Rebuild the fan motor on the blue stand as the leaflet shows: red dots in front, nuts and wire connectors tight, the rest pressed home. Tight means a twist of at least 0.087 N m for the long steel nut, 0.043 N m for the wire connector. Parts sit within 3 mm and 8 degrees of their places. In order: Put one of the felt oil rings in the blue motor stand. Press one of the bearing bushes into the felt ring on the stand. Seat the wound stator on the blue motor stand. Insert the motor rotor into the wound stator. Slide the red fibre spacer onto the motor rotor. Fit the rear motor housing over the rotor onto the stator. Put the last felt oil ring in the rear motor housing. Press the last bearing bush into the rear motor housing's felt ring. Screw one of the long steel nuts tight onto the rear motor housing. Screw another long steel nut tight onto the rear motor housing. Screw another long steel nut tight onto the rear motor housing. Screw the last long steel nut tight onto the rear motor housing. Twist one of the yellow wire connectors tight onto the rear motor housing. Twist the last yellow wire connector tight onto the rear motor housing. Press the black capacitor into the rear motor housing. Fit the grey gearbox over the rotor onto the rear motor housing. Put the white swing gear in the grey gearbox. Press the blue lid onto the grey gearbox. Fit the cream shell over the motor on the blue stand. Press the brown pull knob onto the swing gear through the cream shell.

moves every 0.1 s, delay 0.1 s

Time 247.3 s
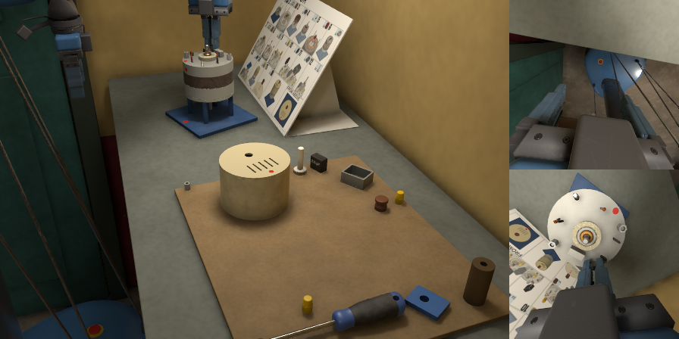C531 R470594559499600500402499519009e438523487 L396607524500600500528500404094e318544506

hold
hold
R500500500500500500514
R500500500500500500507
hold
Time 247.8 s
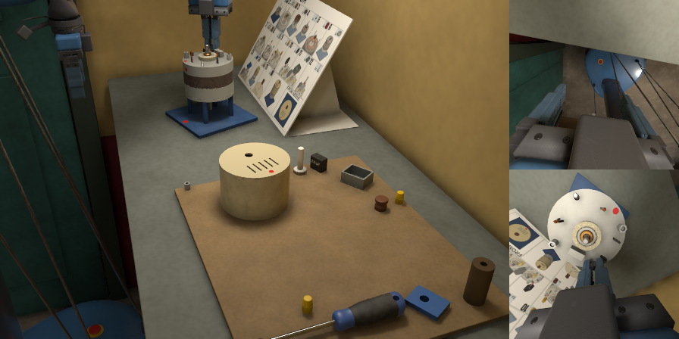C531 R470594559499600500402499519009e438523487 L396607524500600500528500404094e318544506

hold
R500500500500498500500
R501500500500482500500
R501500500500461500500
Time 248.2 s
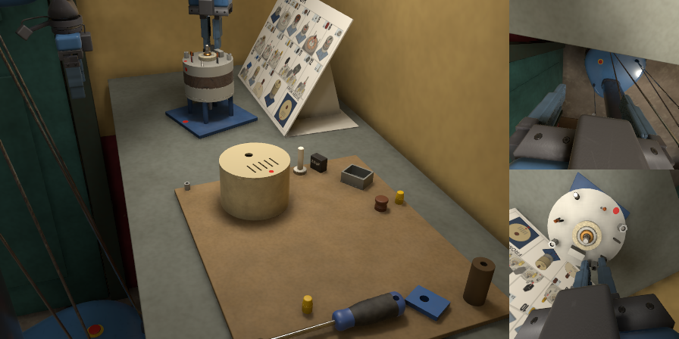C531 R470595559499600500402499518016e438523487 L396607524500600500528500404094e318544506

R500499500500450500500
R500499501500448500500
R500499501501447500500
R499499500501447500500
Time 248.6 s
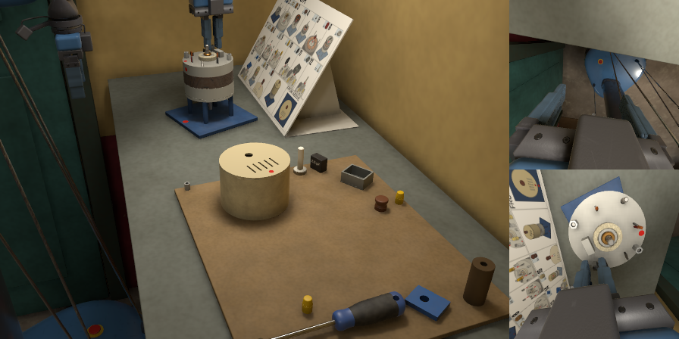C531 R470595559500600500413499451016e438522488 L396607524500600500528500404094e318544506

R499500499500448500500
R500500499500448500500
R500500500500447500500
R500500500500448500500
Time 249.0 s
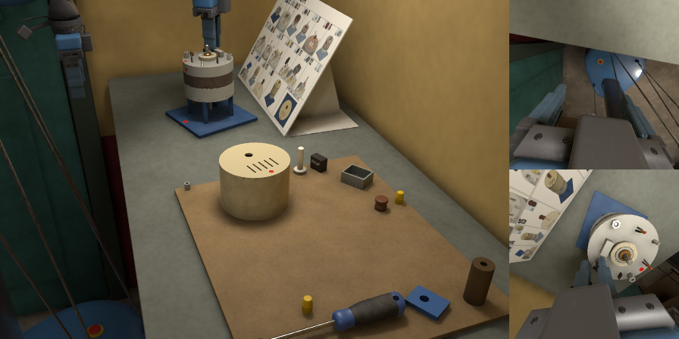C531 R470594559500600500475500403016e438523487 L396607524500600500528500404094e318544506

R500499500500448500500
R500499500500448500500
R500500500500447500500
R500500500500447500500
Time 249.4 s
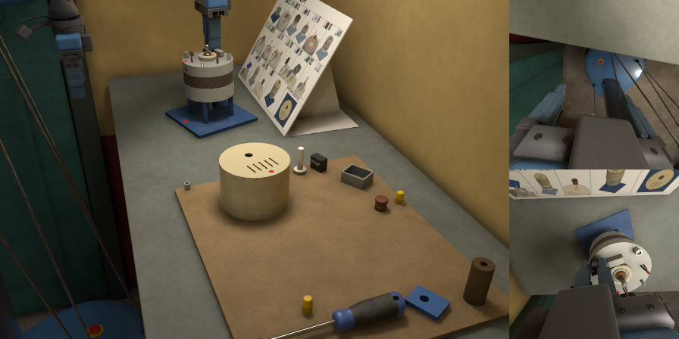C531 R470594559500600500552500415016e438523487 L396607524500600500528500404094e318544506

R500499500501448500500
R500499500501448500500
R500499500500448500500
R500500500500447500500
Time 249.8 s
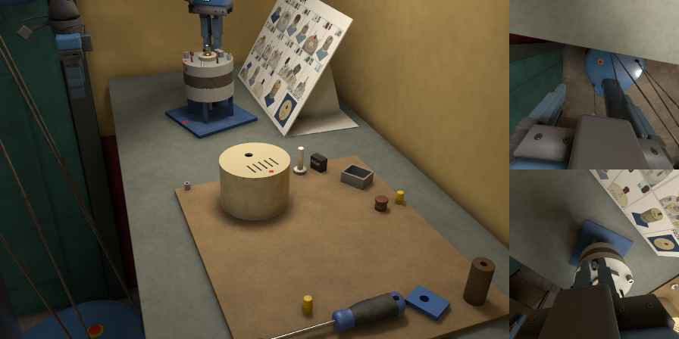C531 R470594559500600501598501479016e438523487 L396607524500600500528500404094e318544506

R500500500500447500500
R500500499500448500500
R500499500500448500500
R500499500500448500500
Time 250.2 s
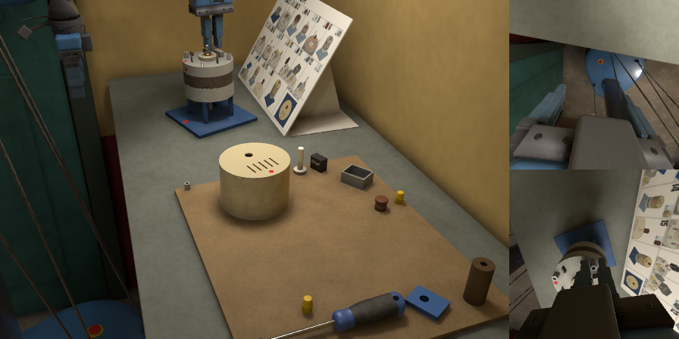C531 R470594559499600500583501556016e438523487 L396607524500600500528500404094e318544506

R500499500501448500500
R499500499501447500500
R500500499500447500500
R500500499500449499500
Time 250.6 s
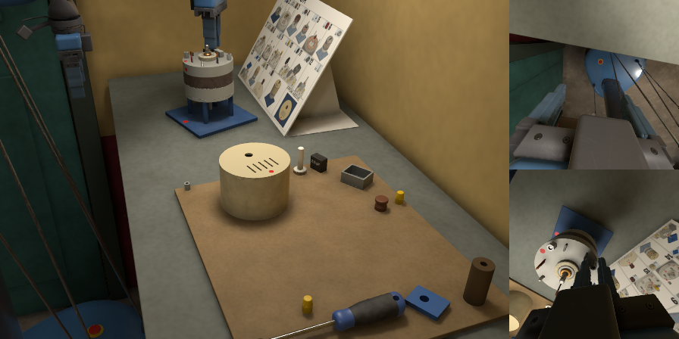C531 R470594559499600500527500596016e438523487 L396607524500600500528500404094e318544506

R500500500500466500500
R499500500500487500500
hold
R500500500500500500484
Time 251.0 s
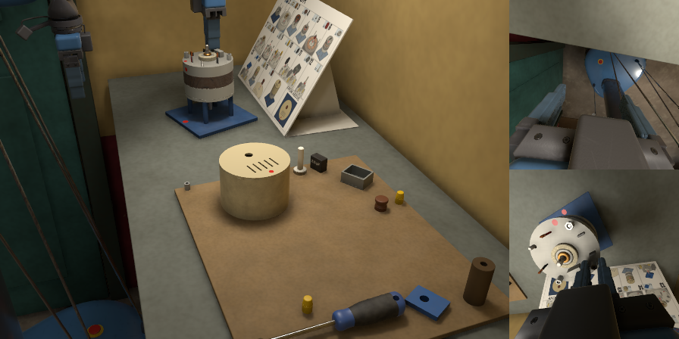C531 R470594559500600500466500594016e438523487 L396607524500600500528500404094e318544506

hold
hold
hold
hold
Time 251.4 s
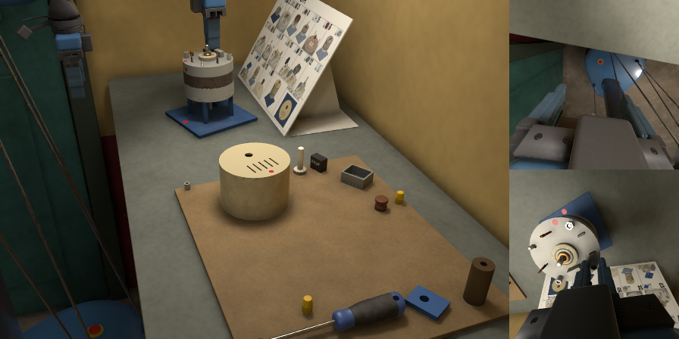C531 R470594559500600500466500594015e438523487 L396607524500600500528500404094e318544506

hold
R500499500500502500500
R500499500500518500500
R500499500500539500500
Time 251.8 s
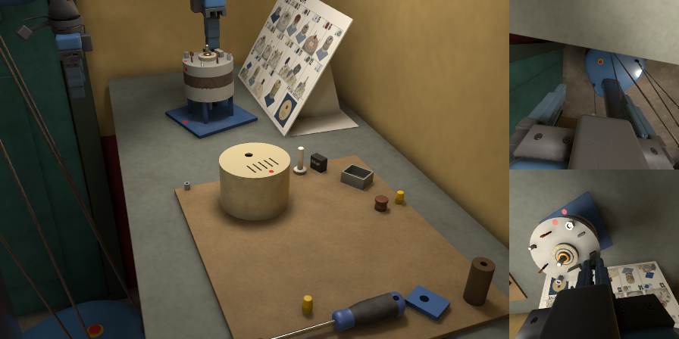C531 R470594559499600500468500595009e438523487 L396607524500600500528500404094e318544506

R500500500500550500500
R500500500500552500500
R500500501500552500500
R500499501500553500500
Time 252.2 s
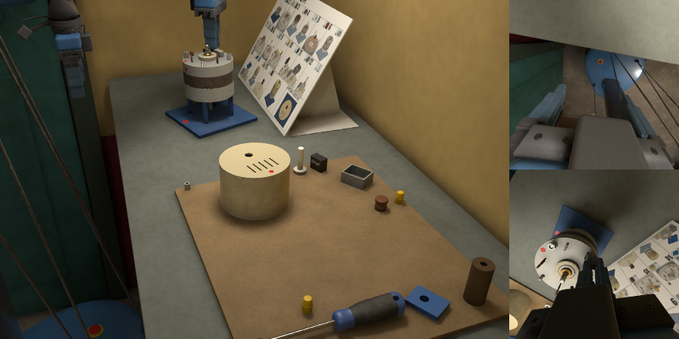C531 R470594559499600500535500594009e438523487 L396607524500600500528500404094e318544506

R500499501500553500500
R500499501499552500500
R500499501500552500500
R500499501500552500500
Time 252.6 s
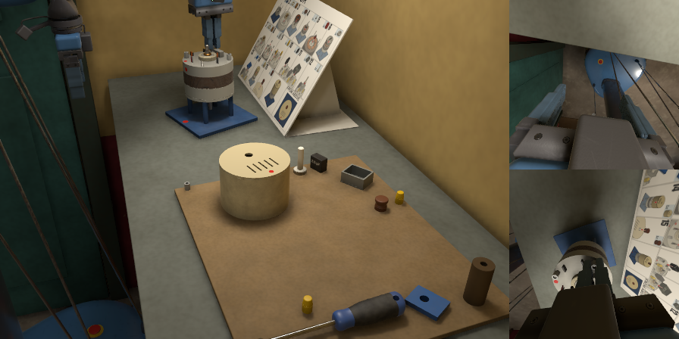C531 R470594559499600500592501540009e438523487 L396607524500600500528500404094e318544506

R500499501500553500500
R500499501500553500500
R501499501500552500500
R501499501500552500500
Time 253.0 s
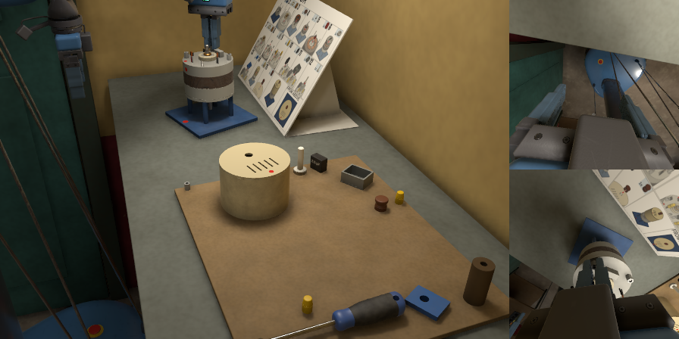C531 R470594559499600500592500461009e438523487 L396607524500600500528500404094e318544506

R501499501500553500500
R501499501500553500500
R501499501500552499500
R502499501500552499500
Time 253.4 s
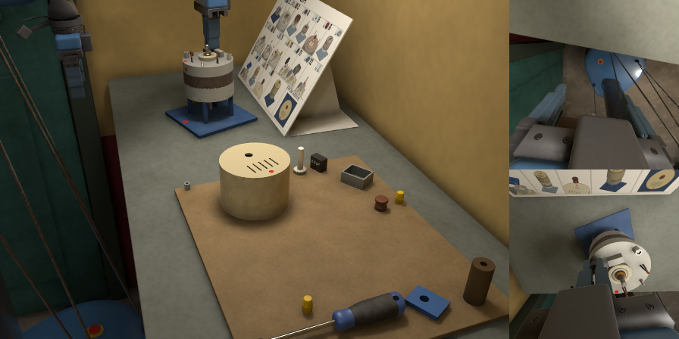C531 R470594559499600500536500407009e438523487 L396607524500600500528500404094e318544506

R502500501500553500500
R502500500500553500500
R502500500500552500500
R502500500499552500500
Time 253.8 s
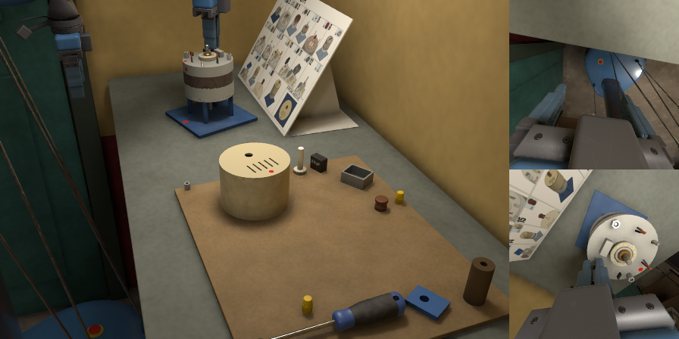C531 R470594559499600500457500410009e438523487 L396607524500600500528500404094e318544506

R501500500499553499500
R501500500500553499500
R501500500500552500500
R501500500500551500500
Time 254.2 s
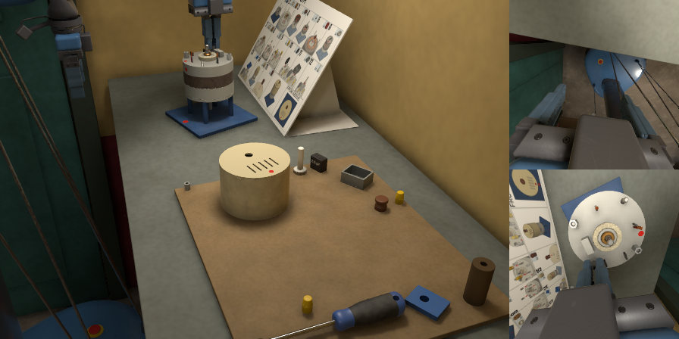C531 R470594559500600500405500468009e438523487 L396607524500600500528500404094e318544506

R501500500500534500500
R500500500500513500500
hold
hold
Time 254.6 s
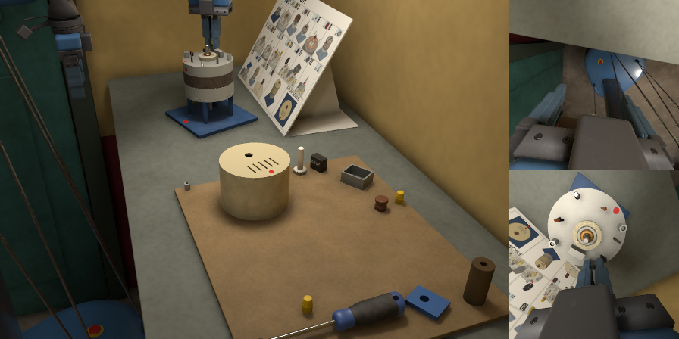C531 R470594559499600500402499518009e438523487 L396607524500600500528500404094e318544506

R500500500500500500514
R500500500500500500507
hold
hold
hold
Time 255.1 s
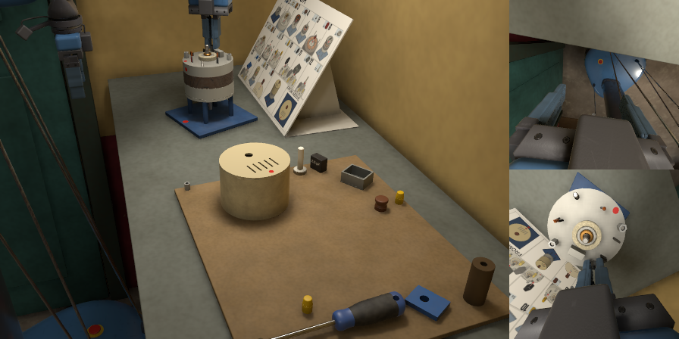C531 R470594559500600500402500519015e438523487 L396607524500600500528500404094e318544506

hold
R500500500500498500500
R500499499500482500500
R500499499500461500500
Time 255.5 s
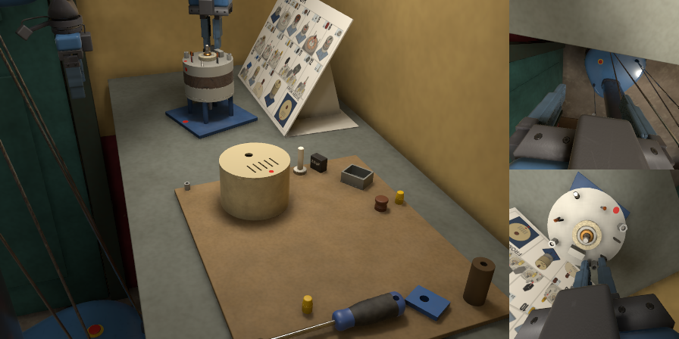C531 R470595559499600500402499517016e438523487 L396607524500600500528500404094e318544506

R500500500500450500500
R500500500500448500500
R500499500500448500500
R500499500500447500500
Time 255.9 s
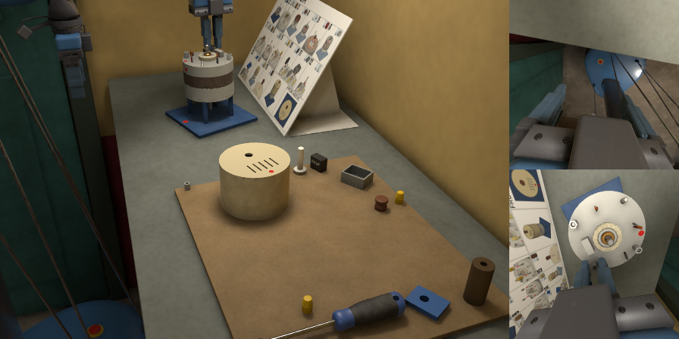C531 R470594559500600500413500451016e438523487 L396607524500600500528500404094e318544506

R499500500501447500500
R499500500501448500500
R500500499500448500500
R501499500500448500500
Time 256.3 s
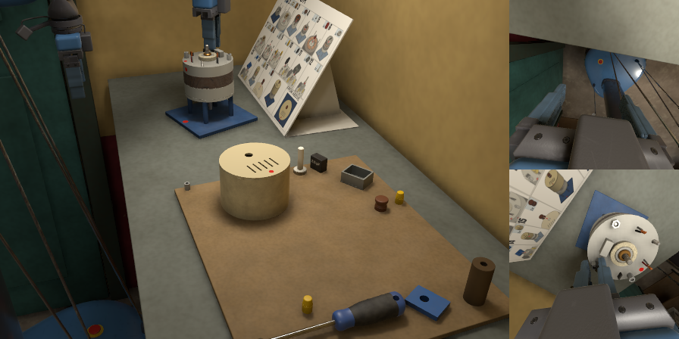C531 R470594559500600500466500406016e438524487 L396607524500600500528500404094e318544506

R501499500500447500500
R500499500500447500500
R500500500500448500500
R500500500500448500500
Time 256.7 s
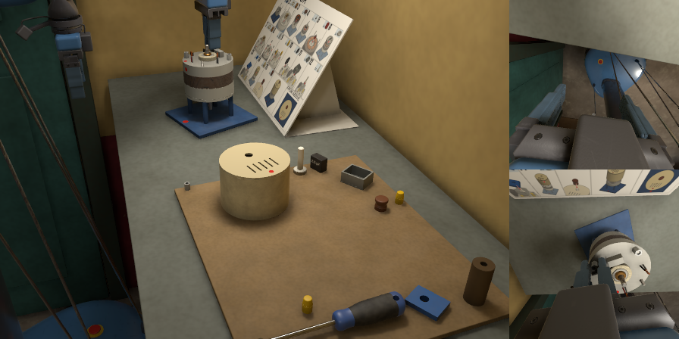C531 R470594559500600500553500415016e438523487 L396607524500600500528500404094e318544506

R500500500500448500500
R500500500500448500500
R500499500500448500500
R500499500500447500500
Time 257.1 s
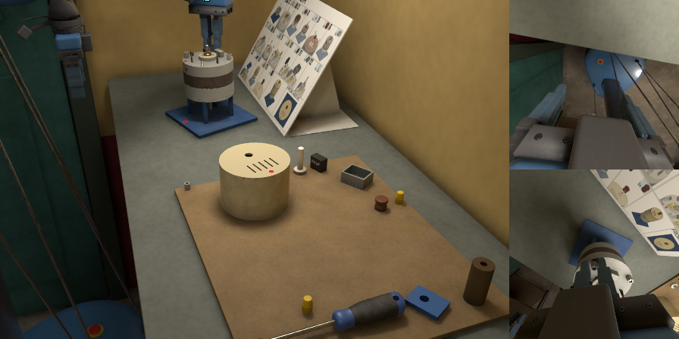C531 R470594559499600500598501479016e438523487 L396607524500600500528500404094e318544506

R500499500500447500500
R500499500501448500500
R500499500501448500500
R500500499500448500500
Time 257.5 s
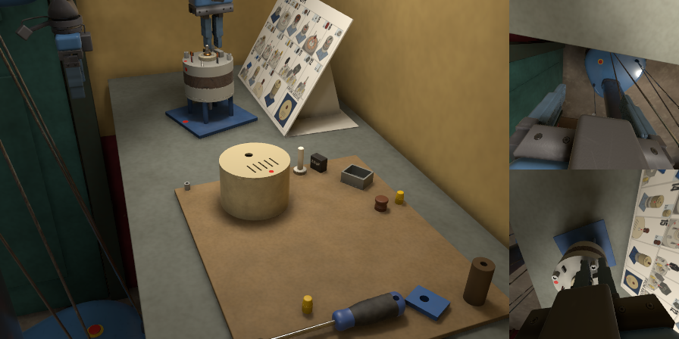C531 R470594559499600500583500556016e438523487 L396607524500600500528500404094e318544506

R499500499500447500500
R499500500500447500500
R500500500500448500500
R500500500500449500500
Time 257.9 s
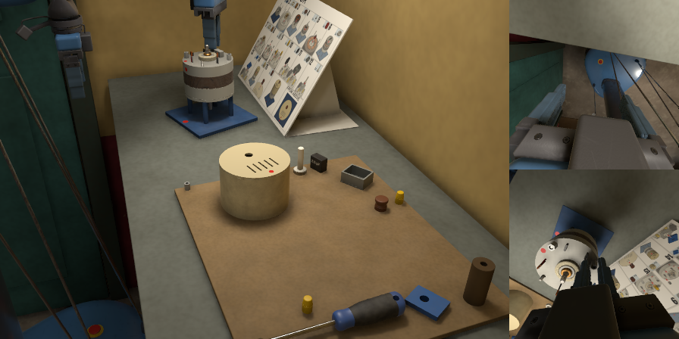C531 R470594559499600500517500599016e438523487 L396607524500600500528500404094e318544506

R500500500501466500500
R500499500501487500500
hold
R500500500500500500484
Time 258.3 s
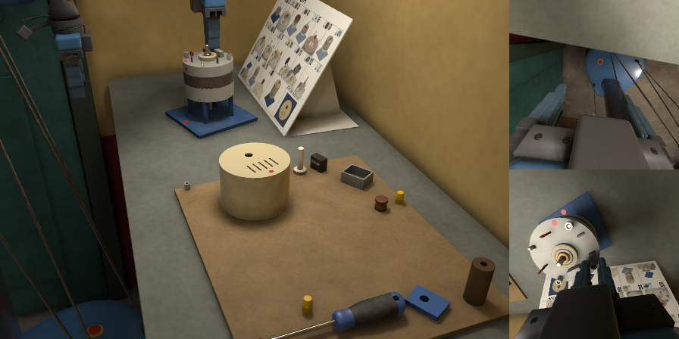C531 R470594559499600500467500594016e438523487 L396607524500600500528500404094e318544506

hold
hold
hold
hold
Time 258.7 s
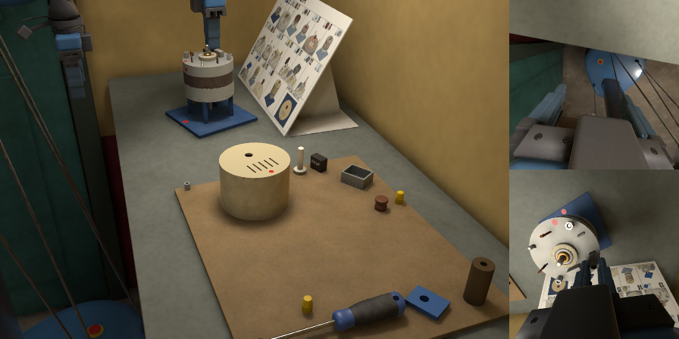C531 R470594559499600500467500594014e438523487 L396607524500600500528500404094e318544506

hold
R499500500500502500500
R499500500500518500500
R499500500500539500500
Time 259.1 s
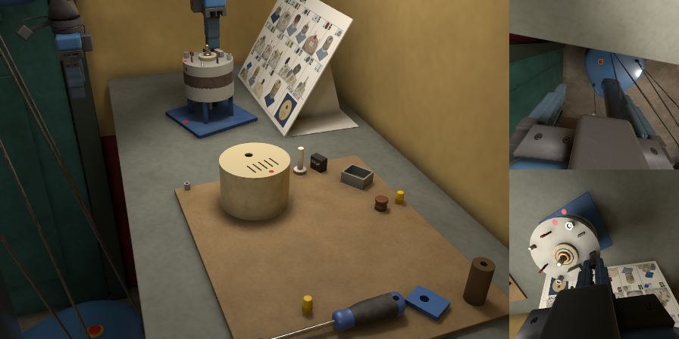C531 R470594559499600500467500594009e438523487 L396607524500600500528500404094e318544506

R500500500500550500500
R500500500500552500500
R500500501500552500500
R500500501500552500500
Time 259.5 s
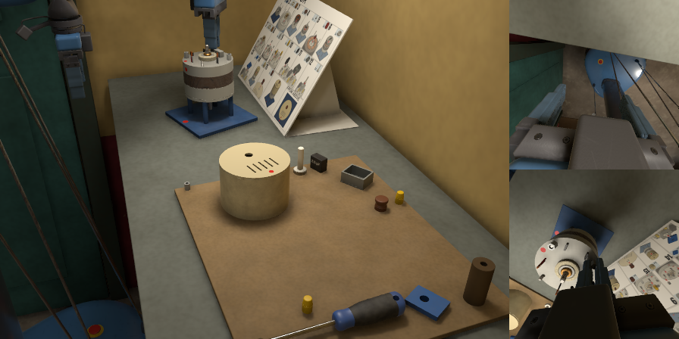C531 R470594559500600500526500597009e438524487 L396607524500600500528500404094e318544506

R500500501500552500500
R500500501500552500500
R500500501500553500500
R501500501500553500500
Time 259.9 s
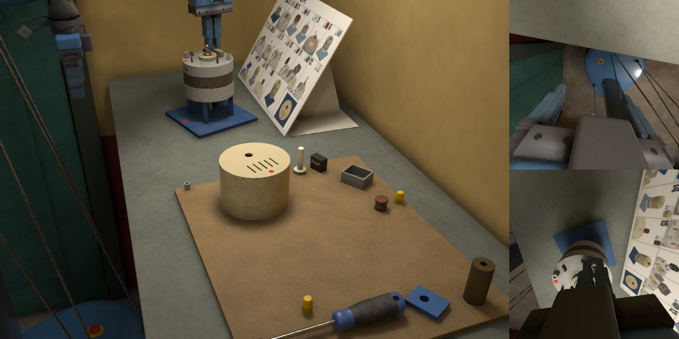C531 R470594559500600500592500540009e438524487 L396607524500600500528500404094e318544506

R501500501500552500500
R501500501500552500500
R501500501500553500500
R501500501500553500500
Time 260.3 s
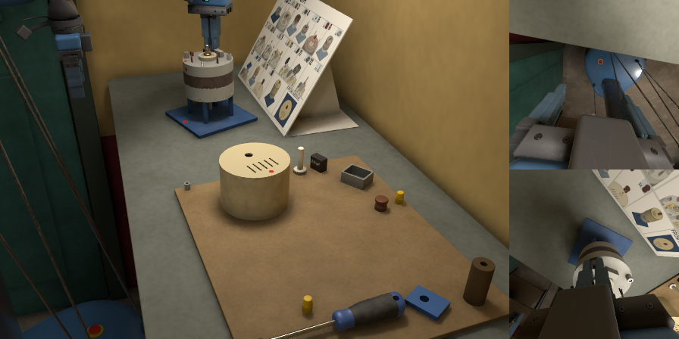C531 R470594559500600500592500461009e438523487 L396607524500600500528500404094e318544506

R501500501500552500500
R501500502500552500500
R501500502500553500500
R501500502500553500500
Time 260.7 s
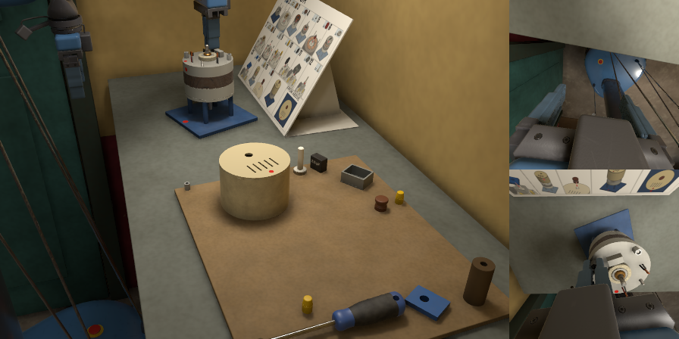C531 R470594559499600500536500407009e438523487 L396607524500600500528500404094e318544506

R501500501500552500500
R501500501500552499500
R501500501500552499500
R501500501500552500500
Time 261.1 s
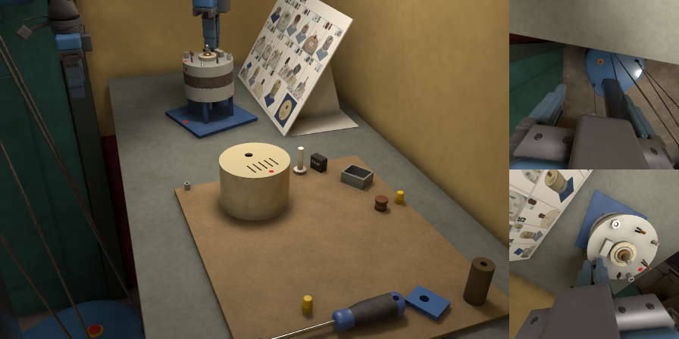C531 R470594559499600500458500409009e438523487 L396607524500600500528500404094e318544506

R501500501500553500500
R501500501500553500500
R501500500500552500500
R501500500500551500500
